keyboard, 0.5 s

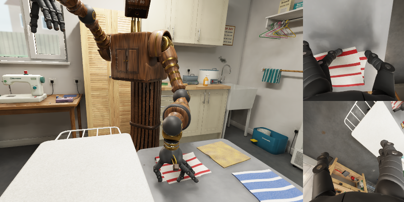R -404 -114 629, 0 100 0, 88 0 -47, 126, tips 0 -75 145, 23 74 147, 0 74 147, -23 74 147. L 89 462 542, 2 100 0, -100 2 -1, 58, tips 0 39 145, 23 -103 129, 0 -37 147, -23 -102 129. Camera 1220, 1 24 97, 100 -3 0

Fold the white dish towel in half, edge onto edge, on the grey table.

L> a8 f1 e1 x42 thumb 0 -23 -4 index 0 4 3 middle 0 31 -7 ring 0 3 3
